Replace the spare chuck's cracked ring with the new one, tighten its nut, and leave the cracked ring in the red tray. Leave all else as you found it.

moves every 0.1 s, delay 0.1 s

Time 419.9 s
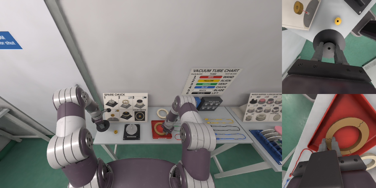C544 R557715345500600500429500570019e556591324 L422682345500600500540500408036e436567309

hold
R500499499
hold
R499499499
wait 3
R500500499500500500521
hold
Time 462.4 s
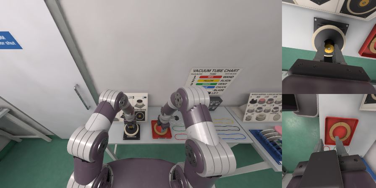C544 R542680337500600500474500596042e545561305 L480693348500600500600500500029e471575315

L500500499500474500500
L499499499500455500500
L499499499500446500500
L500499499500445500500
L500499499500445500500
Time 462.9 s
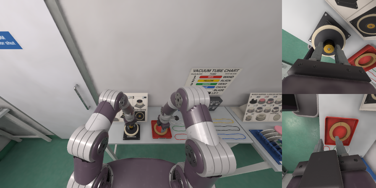C544 R542680337500600500474500596042e545561304 L480693348500600500577500564041e471575315

L500499499500445500500
L500499499500444500500
L500499499500444500500
L500499499500445500500
L500499499500445500500
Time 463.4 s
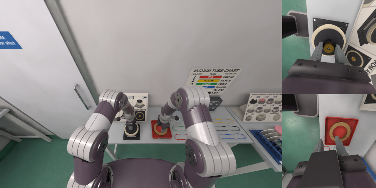C544 R542680337500600500474500596042e545561304 L480693348500600500483500599041e471575315

L500499499500445500500
L499500499500445500500
L499500499500444500500
L500499498500444500500
L500499499500445500500
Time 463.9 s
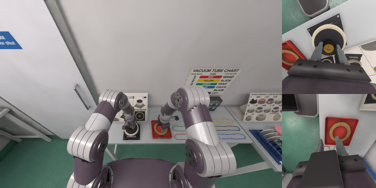C544 R542680337500600500474500596042e545561304 L480693348500600500410500544041e471575315

L500499499500445500500
L500499499500445500500
L500499499500445500500
L500499499500444500500
L500500499500444500500
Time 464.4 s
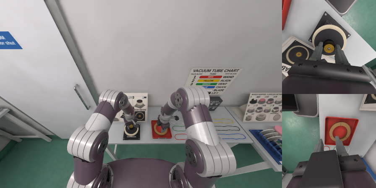C544 R542680337500600500474500596042e545561304 L480693348500600500417500445041e471575315

L500500499501445500500
L499499499501445500500
L499499499500445500500
L500499499500445500500
L500499499500445500500
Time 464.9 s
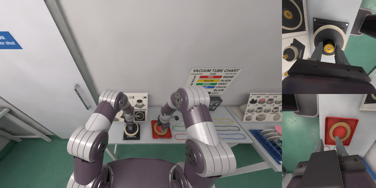C544 R542680337500600500474500596042e545561304 L480693348500600500506500400041e471575315

L500499499501449500460
L500499499501469500500
L500499500500495500500
L500499500500522500500
L500499500500542500500
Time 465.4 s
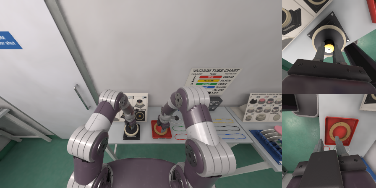C544 R542680337500600500474500596042e545561305 L480693348500600500567500425029e471575315

L500499500500550500500
L500499500500551500500
L500499499500551500500
L500499499500551499500
L500499499500551500500
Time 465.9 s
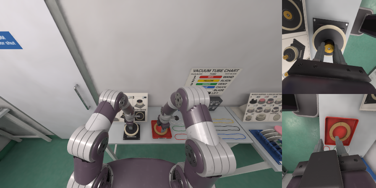C544 R542680337500600500474500596042e545561305 L480693348500600500485500401029e471575315

L500499499500551500500
L500499499500551500500
L500499499500551500500
L500499499500551500500
L500499499500551500500
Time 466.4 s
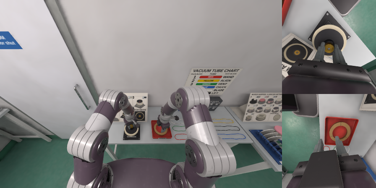C544 R542680337500600500474500596042e545561304 L480693348500600500410500456029e471575315

L500499500500551500500
L500499500500551500500
L500499500500551500500
L500499499500551500500
L500499499500551500500
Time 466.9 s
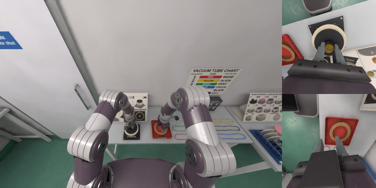C544 R542680337500600500474500596042e545561305 L480693348500600500418500557029e471575315

L500499499500551500500
L500499499500551500500
L500499500500552500500
L500499500500553500500
L499499500500550500500
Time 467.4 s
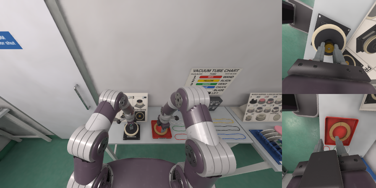C544 R542680337500600500474500596042e545561305 L480693348500600500497500600031e471575315

L499499500501532500500
hold
L500499500500503500500
hold
hold
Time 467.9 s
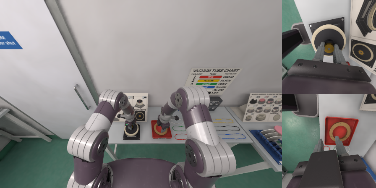C544 R542680337500600500474500596042e545561305 L480693348500600500535500594030e471575315

L500499500500522500500
L500499500500541500500
L500499500501530500500
L500499499501513500500
hold
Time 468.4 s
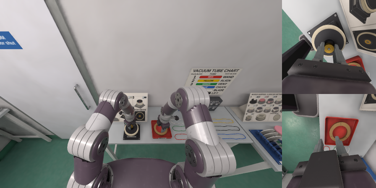C544 R542680337500600500474500596042e545561305 L480693348500600500567500574030e471575315

hold
L500499499500502500540
hold
hold
hold
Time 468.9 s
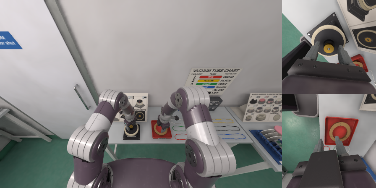C544 R542680337500600500474500596042e545561304 L480693348500600500569500573071e471575315

L499497499
L496483498
L490469496
L475469491
L461476486
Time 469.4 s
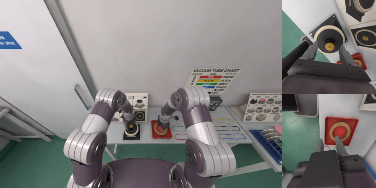C544 R542680337500600500474500596042e545561304 L477685347500600501569500572070e467567310

L454483484
L452486483
L452488483
L455488483
L463490485
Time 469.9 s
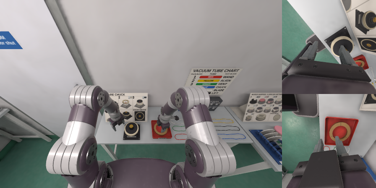C544 R542680337500600500474500596042e545561305 L455677339501600501569499572070e455560303

L473492489
L485496494
hold
hold
hold
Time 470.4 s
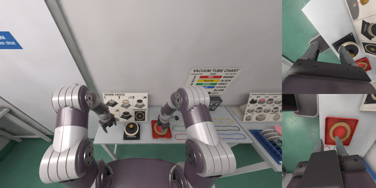C544 R542680337500600500474500596042e545561305 L443674335500600500569500572070e449557300

hold
hold
hold
L500499499
hold
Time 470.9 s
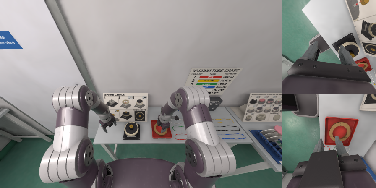C544 R542680337500600500474500596042e545561305 L443674335500600500569500572070e449557300

hold
hold
hold
hold
hold
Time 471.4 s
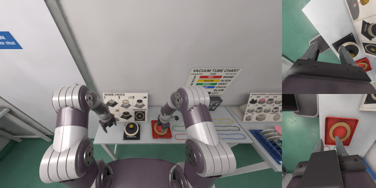C544 R542680337500600500474500596042e545561305 L443674335500600500569500572070e449557299

done
